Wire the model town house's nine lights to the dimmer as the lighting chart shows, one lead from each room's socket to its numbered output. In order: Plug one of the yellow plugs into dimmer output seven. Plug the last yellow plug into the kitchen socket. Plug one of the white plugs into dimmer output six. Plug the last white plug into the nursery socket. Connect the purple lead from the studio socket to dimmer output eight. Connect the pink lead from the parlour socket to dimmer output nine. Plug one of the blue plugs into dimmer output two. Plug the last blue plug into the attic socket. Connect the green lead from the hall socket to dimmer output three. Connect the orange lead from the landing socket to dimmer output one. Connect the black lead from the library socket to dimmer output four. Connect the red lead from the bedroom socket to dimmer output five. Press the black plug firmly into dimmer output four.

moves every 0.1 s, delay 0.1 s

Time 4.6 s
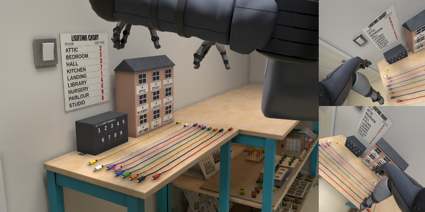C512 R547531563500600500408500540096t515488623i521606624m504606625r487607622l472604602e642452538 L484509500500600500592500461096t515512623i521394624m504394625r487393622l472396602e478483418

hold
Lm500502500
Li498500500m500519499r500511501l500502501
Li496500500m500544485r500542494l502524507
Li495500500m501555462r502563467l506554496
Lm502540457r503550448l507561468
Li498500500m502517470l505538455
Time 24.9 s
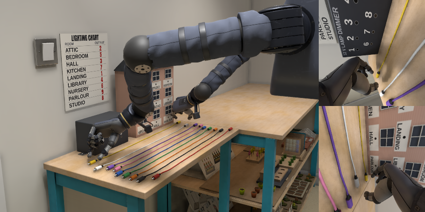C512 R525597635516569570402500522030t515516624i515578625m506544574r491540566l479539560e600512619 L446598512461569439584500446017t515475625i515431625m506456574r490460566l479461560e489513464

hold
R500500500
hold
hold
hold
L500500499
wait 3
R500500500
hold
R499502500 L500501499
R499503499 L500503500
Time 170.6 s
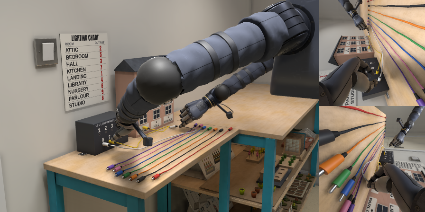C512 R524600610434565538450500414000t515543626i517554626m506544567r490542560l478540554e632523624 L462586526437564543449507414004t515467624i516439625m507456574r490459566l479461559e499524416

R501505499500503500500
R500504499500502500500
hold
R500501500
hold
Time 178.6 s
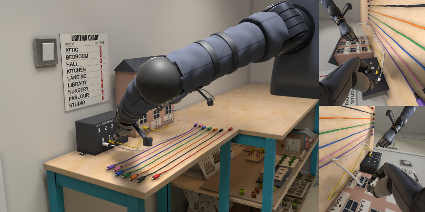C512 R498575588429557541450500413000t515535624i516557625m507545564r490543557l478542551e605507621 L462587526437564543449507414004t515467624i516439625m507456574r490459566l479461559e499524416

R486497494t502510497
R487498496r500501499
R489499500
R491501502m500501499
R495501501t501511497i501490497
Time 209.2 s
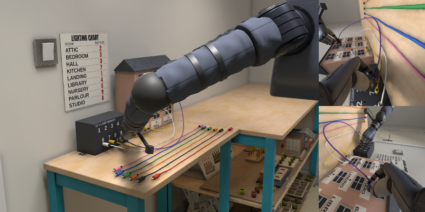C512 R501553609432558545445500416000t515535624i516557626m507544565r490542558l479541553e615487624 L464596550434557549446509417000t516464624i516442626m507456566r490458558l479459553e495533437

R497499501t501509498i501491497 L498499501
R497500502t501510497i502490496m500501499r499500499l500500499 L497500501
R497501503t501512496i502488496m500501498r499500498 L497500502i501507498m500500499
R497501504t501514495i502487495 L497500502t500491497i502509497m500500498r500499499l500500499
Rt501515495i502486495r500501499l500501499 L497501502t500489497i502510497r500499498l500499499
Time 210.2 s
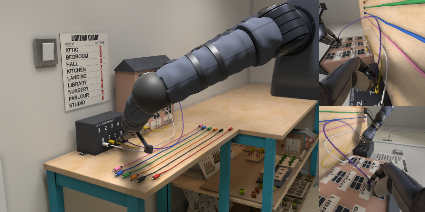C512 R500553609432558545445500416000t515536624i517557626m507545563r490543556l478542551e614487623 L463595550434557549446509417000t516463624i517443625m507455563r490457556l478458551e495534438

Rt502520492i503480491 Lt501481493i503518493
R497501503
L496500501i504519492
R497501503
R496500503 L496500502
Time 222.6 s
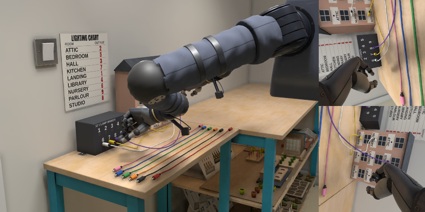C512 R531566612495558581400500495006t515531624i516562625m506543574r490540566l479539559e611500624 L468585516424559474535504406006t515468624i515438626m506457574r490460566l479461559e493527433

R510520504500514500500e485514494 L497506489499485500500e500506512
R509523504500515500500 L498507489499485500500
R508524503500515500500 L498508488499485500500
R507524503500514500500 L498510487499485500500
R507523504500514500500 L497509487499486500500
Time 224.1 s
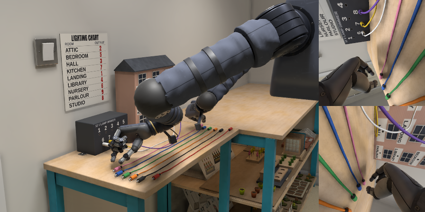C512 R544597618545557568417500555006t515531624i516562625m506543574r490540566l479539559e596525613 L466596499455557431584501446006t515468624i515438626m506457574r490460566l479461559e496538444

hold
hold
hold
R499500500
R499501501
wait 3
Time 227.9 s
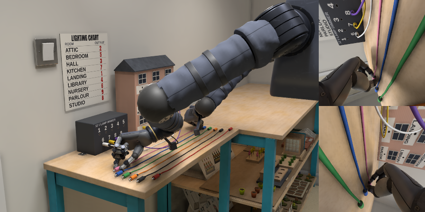C512 R542602619545557569416500555000t515536624i516559626m506544572r490540563l479539557e596528612 L467602499456557431585500447000t515465624i516443626m506456571r490460563l479461557e498541447

Rm500500497r500500497l501501498 Lm500500497r500500497l500500498
Ri501490497m500500497r500500497l500500498
Lm500500497r500499498l500499498
Rm500500497r500501498l500500498
hold
Lm500499499r499499499l500499499
Rm500501498r499501499l500501499
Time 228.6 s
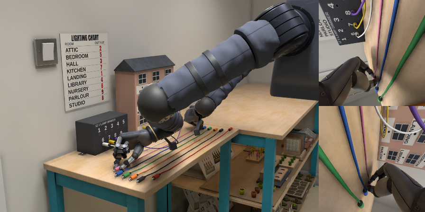C512 R542602619545557569416500555000t515536624i516558626m507544566r490541558l479540553e596528612 L467602499456557431585501447001t515465624i516443626m507456565r490459558l479459553e498541447

Rt502509497i502490496 Lt502490497i502511496r500499499
R501500500t502512496i502487495r500501499 L500500500t502488496i502513495m500500499r500499499l500500499
R500498500m500500499r500501499l500501499 L500498499500501499500t502487496i502514495m500500498
R500494500500499500500t502510497i502488496m500500499 L499494499r500499499
R500490500500498500500t501507498i501492497r500501499 L498490500500501500500t501491497i501510497r500499499l500499499
R499488499500498500500t501506499i501493498m500500501r500501500l500499501 L500489501500502500500t501494498i501507498
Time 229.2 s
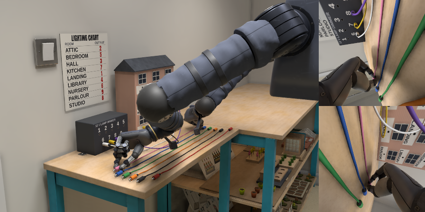C512 R542601619544557569416500554000t515537624i516558626m507545564r490542557l478542551e596528612 L467601499456558431584500446000t515465624i516444626m507455563r490458557l478459552e497540446

R498488499500498500500m500499502r500500501e499490503 L501488501500502500500m500500502r500501501l501500501
R498489498500498500500r500499502l501499502 L501489502500502500500r500501502l501501502
R499491499500497500500m500500502 L501491504500503500500i501507498m500501503r500501502
R498493500500496500500 L501493506500504500500
R498494500500495500500 L502494508500506500500
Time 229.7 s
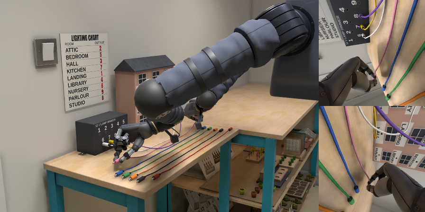C512 R542595618541557571414500550000t515536625i516558626m507544566r490542559l479541553e597523614 L467595500453558433582500442001t515465624i516443626m507456565r490458558l479459553e496538444

R497495500500493500500 L502495510500508500500e497493502
R496495500500491500500 L502495512500509500500
R495495500500488500500 L503495513500511500500
R495495502500486500500 L503495513500514500500
R496494502500485500500 L503494514501515500500
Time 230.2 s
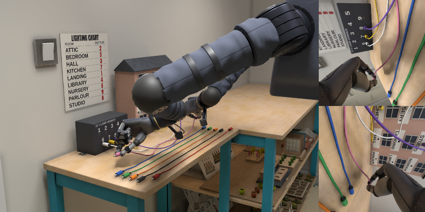C512 R539592619530557576407500536001t515536625i516558626m507545567r490542559l479541553e600519617 L468592507443557441571499430001t515465624i516443626m507456566r490458559l479459553e495535445

R496495503500484500500 L504494515501516500500
R496496503500483500500e515486509 L504494515501517500500
R495495503500483500500 L503495516501517500500
R495496503499483500500e521492509 L503496517501517500500
R495497504499482500500t501507498r500500501e527498509 L502497517501518501500r500500501l500500501e497490493
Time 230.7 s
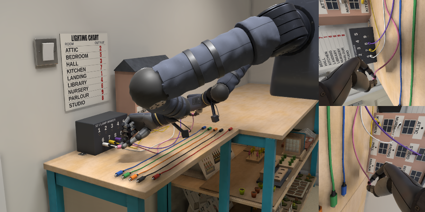C512 R535589620505557582400500506001t515536625i516558626m507545567r490542559l479541553e607513621 L469589516428558462546501411001t515465624i516443626m507456566r490458559l479459553e494531440

R495497504500482500500t501508497i502491497r499500500 L502497517501518500500t501491498i501509497
R495497504500483501500t501510497i502490497m500500499r500501499l500500499e524498506 L501496516501517500500t502490498i502510497m500499499r500500499l500500499
R495498504500484501500i502489496m500500498r500501498l500501498e525502505 L501498514501516500500t502489497i502511496m500499498r500499498
R495499504500485500500t501512496i501488496m500500497r500501498 L501499514501515500500t502491497i502510497m500499498l500499498
R495499504500485500500t501513496i501487496r500501498 L502500514501514500500t501494498i501507498l500500499
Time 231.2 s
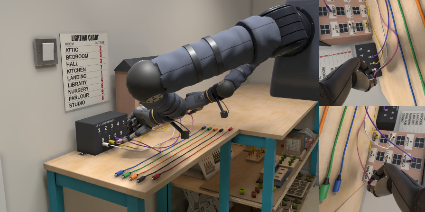C512 R531588622478557579404500473000t515536625i516558626m507545566r490542558l479541553e621512625 L470588526419558489515502401001t515465625i516443626m507455565r490458558l478459553e492526437

R496500504499486500500t501512496i501489496 L502500514500513500500m500501501l501500501
R496502504499487500500t501508497i501492497 L502500514500513500500r500501501
R495503504500486501500t501506498i501494498m500500501r500499501 L502501515501514500500m500501502
R496505503500486501500m500500502l500499501 L502503515501514499500e499495502
R496506503500486500500t501507498i501493498r500499502l500499502 L502504516501513499500t501493498r500500501l500501501
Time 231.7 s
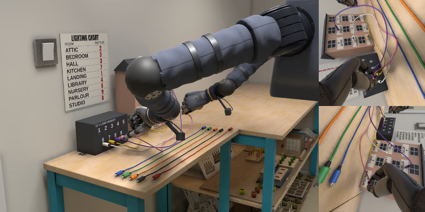C512 R528588624458557570414500448000t515536624i516558626m507545564r490543557l478542551e628511626 L471588535419557511489503401001t515465624i516443626m507456566r490458558l479459553e492524435

R495507503500487500500t501506498 L503505516501513500500
R495508503499487500500m500499501 L504506516501513500500
R494507503499488500500 L503505516501512499500
R494506503500489500500 L502506515501511499500
R494504501500490501500 L501505514501509500500
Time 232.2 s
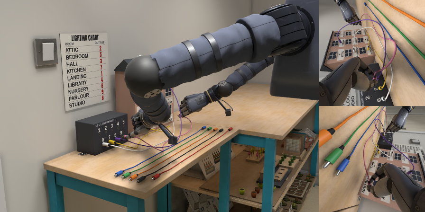C512 R524592625442558557430500429000t515536624i516558626m507544566r490542559l478541553e633517625 L473591545424558531465504406001t515465624i516443626m507456567r490458559l479460554e492524438

R495504502500492500500 L501505512500508500500
R496503504500494500500t501508498i502492498 L499505510500506500500
R495501504500495500500t501506498i501494498 L497505508501505500500
R494502504500496500500t501507498i501493498e501520492 L496504508501504499500
R492501504500496501500t500506499 L496504508500504500500
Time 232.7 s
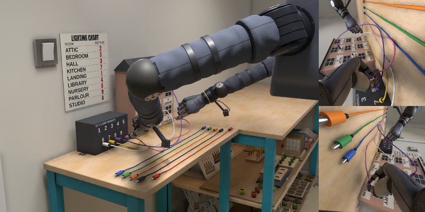C512 R521595627434558548441500419000t515536624i516558626m507544566r490542559l478541553e637530621 L472594552430558541452505412001t515465624i516443626m507456567r490458559l479460554e492527441

R493501504500497500500 L496504507500503500500
R494499504500497500500r500500501 L496503506500503500500
R495499502 L497501505
R497500501 L498501503500501500500
hold
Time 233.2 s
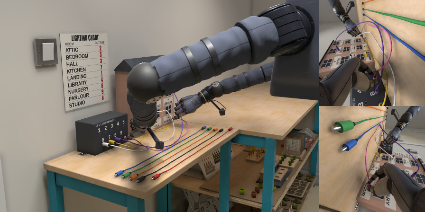C512 R518595628431558544446500416000t515536625i516558626m507544566r490542559l478541553e635537619 L470596556432558545447505415001t515465624i516443626m507456567r490458559l479460554e492529444

hold
L500500500
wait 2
R499500501500499500500 L499499500
R497500501 L498498500
R497500501 L497499500
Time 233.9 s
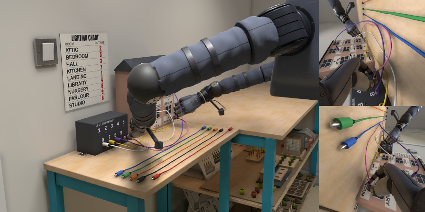C512 R517595629431558544446500416000t515536625i516558626m507544566r490542560l478541553e635537618 L470596556432558546447505415001t515465624i516443626m507456567r490458559l479460554e492529445

R497500501
L499500501
hold
hold
Rt502507498i501494498m500500501
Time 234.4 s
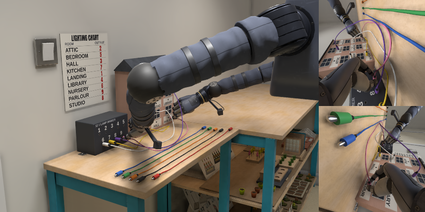C512 R516595629431558544447500415000t515536625i516558626m507544566r490542560l478541553e634537618 L469596557432558546447505415001t515465624i516443626m507456567r490458559l479460554e492529445

Rt502508498i501493498 Li501508497
Rt501508497m500501500r500500499 Lt501492498
R501500500i501492497m500501499 L501499500m500499499r499500499l500499499
Rl501500499 L500499501
R500499500m500500499 Lt501491498
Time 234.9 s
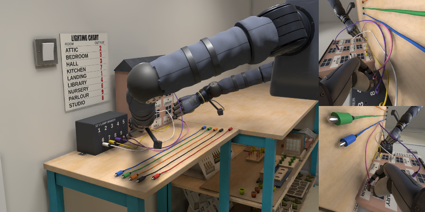C512 R516595629431558544447500416000t516536624i516558626m507545566r490542559l478541553e634537618 L469595557432558546447505415001t515465625i516444626m507456566r490458559l478459553e492529445

R499500500 L499499500
L498499500
R499500501 L498500501
R498500501
R497500501 L498500501
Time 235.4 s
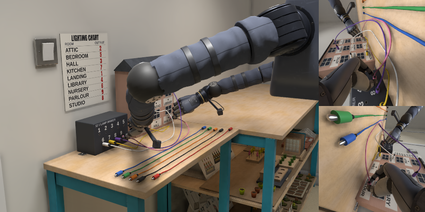C512 R516595629431558544446500416000t516536624i516558626m507544566r490542559l479540553e633538618 L468595557432558546447505415001t515465625i516443626m507455566r490458558l478459553e492529445

R497499501
R498499501 L497499501
R498500502t500509498i501492498r499501499l500501500 L497499502t501490497i502510497m500500499r500499499l500500499
R496500503t501510497i502490497m500500498r499501498l500501499 L496500502t501489496i502511496m500500498r500499498
R495500503t501512496i502488496 L496501502t501487496i502513496m500500498l500500498
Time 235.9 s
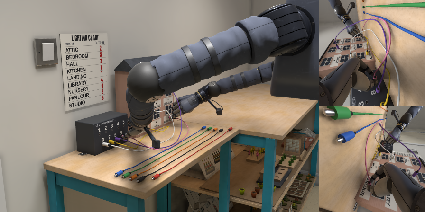C512 R515595630431558543447500415000t516537624i516558626m507544565r490542558l479541552e632538618 L468595557433558546447505415001t516465625i516444626m507455565r490458558l478459553e492528446

Rt501513496i502487496 L496501502t501486495i502514495m500500498
Rt500514495i502485494r500500499l500500499 Lt501484494i502515494
R498500503t500515495i502484494m500501499 Li502516494r500499499
Ri503484494 Ll500499500
Rt500516494i503483494r500501499 Lt501483494i503517493
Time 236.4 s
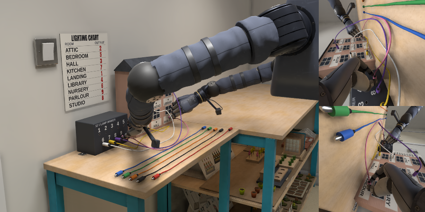C512 R514595630431558543447500415000t516537624i516557626m507545563r490542556l478541551e631538618 L468595558433558546447505415000t516464624i516444626m507455563r490457556l478459551e492529446

Rt500517494i503482493 Li503518493
R497501503 L496501501t500482494l501500500
R497501504 L495501501
L495501502
R496500504 L495501502
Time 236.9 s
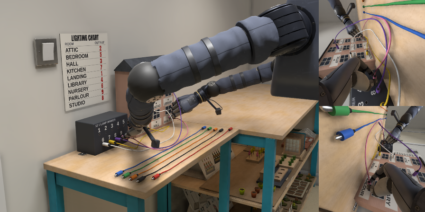C512 R514595630431558543447500415000t516537624i516557626m507546563r490543556l478541551e631538618 L467595558433558546447505416000t516464624i516444626m507455563r490457556l478458551e492529447

hold
hold
L494501501
Lt500482493i504519492
L493502502
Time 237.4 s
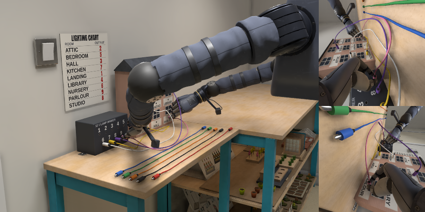C512 R514595630431558543447500415000t516537624i516557626m507546563r490543556l478541551e631538618 L467595558433558546447505416000t516464624i516444626m507455563r490457556l478458551e492529447

hold
Lt504488496i495515493
L496504499
Lt504496499
R499501500500500500500 L499501500500500500500i502512495
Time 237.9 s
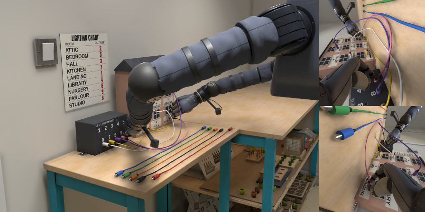C512 R514595630431558543447500415000t516537624i516557626m507546563r490543556l478541551e631538618 L467595559433558546447506416000t508452620i517451623m507455563r490457556l478458551e492529447

R499501500 Lt508499500i502508497
Lt507502501i500505498m500500501r500501501l500501501
Lt506501501i499505498m500500502r500501502l501501502
Lt507498500i500507497
Ll500500501
L498500498t507499501i500505498m500501502r500501501l500500501
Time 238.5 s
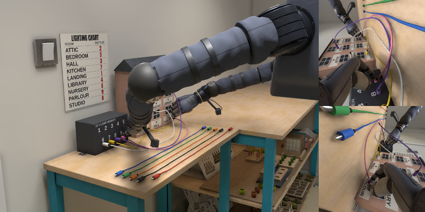C512 R514595630431558543447500415000t516537624i516557626m507546563r490543556l478541551e631538618 L467595559433558546447506416000t509453620i518452624m507455565r490458558l479459552e492529448

L499499498t506504502i499499500m500501505r500502503l500500502
L499498497t506508504i498494502m500500506r500501503l501502506
L500498495t506509504i498493502m499500506r500501507l500501504
L500499493m499500505
L500500494t504503501r500501503l500500502
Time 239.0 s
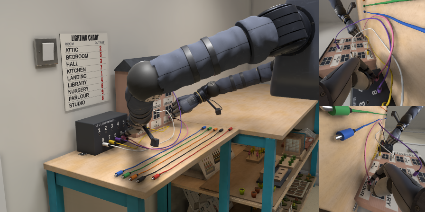C512 R514595630431558543447500415000t516537624i516557626m507546563r490543556l478541551e631538618 L467594558433558546447506415000t511459623i516447625m506456571r490459562l479461557e492528446

L500500496i500499500r500500501
R499500501 L500500499
hold
hold
L499501500
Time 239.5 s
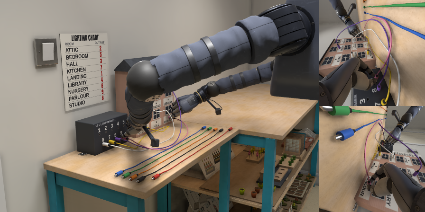C512 R514595630431558543447500415000t516537624i516557626m507546563r490543556l478541551e631538618 L467594556433558546447506416000t515462624i516444626m506456574r490460566l478461559e492528445

hold
Rt500511496i502488496 Lt500506500i499495499
R499500500t500503499i501497499 Li499494499
R500501499t500499500i500501500 Li499494499
Rt500498500i500503500 L501501500i500497500
R501501498t500497500i499503500 L501502500i500499501
R501502498 L501504500i500500501
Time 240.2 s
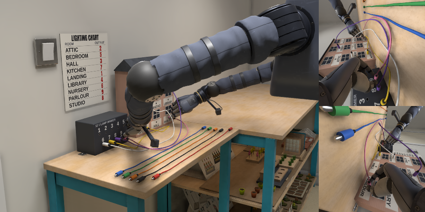C512 R514595630431558543447500415003t516535624i516559626m507546563r490543556l478541551e631538618 L467594556433558546447506416006t515468624i516438625m506456574r490460566l478461559e492528445

R501503499 L500505500
Ri500501500 L500504500
L500503500
Rm500498503r500498503l500500502
Rm500499504r500499503l500499503
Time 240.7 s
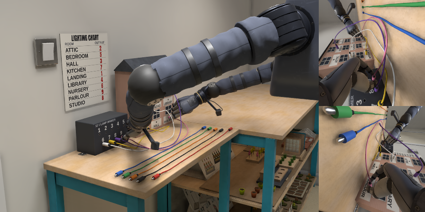C512 R514596629431558543447500415006t516533624i515561626m507546563r490543556l478541551e632538618 L467596556433558546447505416005t515467624i516438626m506456574r490460566l478461559e493530445

Rm499499507r500498506l501498506
Rt499500500r500500504
Rt500505500i501493500m499500507r500499506l501499505 Lt500496500i500506500
R499499500m500500505 L500499500
Rt500501500i501493500r500499503l500500502 Lt500495500i500501500
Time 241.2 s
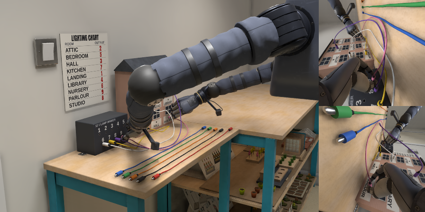C512 R514596629431558543447500415004t515533625i516561626m506544571r490541563l479539557e632538618 L467596556433558546447506416005t515467624i516439626m506456574r490460566l478461559e493530445

Rt500503499i501495498 L500499500t500499500i501504499
Rt500508498i501492497m500500498r500500499l500500499 Lt500495498i501508497m500500499r500500499
Rt501513496i502489496m500500497r500500497l500500497 Lt501492497i502513496m500500497r500500497l501500498
Rt501513496i502489496m500500497l501500497 Lt501489496i502513495
Rm500500497r500500497 Li502512496m500500497r500500497l501500497
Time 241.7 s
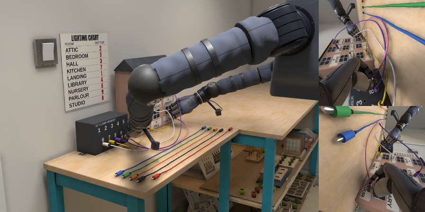C512 R514596629431558543447500415001t516535625i516557626m506544573r490540564l479539558e631538618 L467596557433558546447506416001t515465624i516442626m506456573r490460565l479461559e493530445

Rt500511496m500500497r500500497l501501498 Lm500500497r500500497
Ri501488496m500500497l500500498 Lm500500497l501500498
Rm500500497r500500497l500500498 Lm500500497r500500497l500500498
Rm500500497l500500498
Rm500500497r500501497l500501498 Lm500500497r500499497l500500498
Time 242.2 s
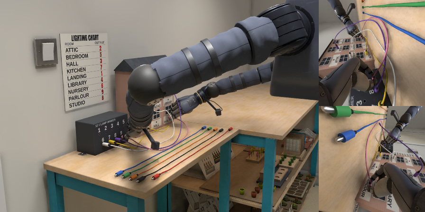C512 R514596629431558543447500415000t515535624i516557626m506544567r490540560l479539554e631538618 L467596557433558546447506416000t515464624i516442626m506455568r490460560l479460555e493530445

Rt501516495i502485494m500500497l500501498 L500500500t502486495i503515494l500499498
R499499501t502522492i503479491 Lt502480492i504522491m500500497r500499498
Ri504479491m500501498r500501499l500501499 L499500501m500500497r500499498l500499498
R498499501t502522491i502478490r500501499
R498500501m500501499l500501499 L498500502r500499499l500499499
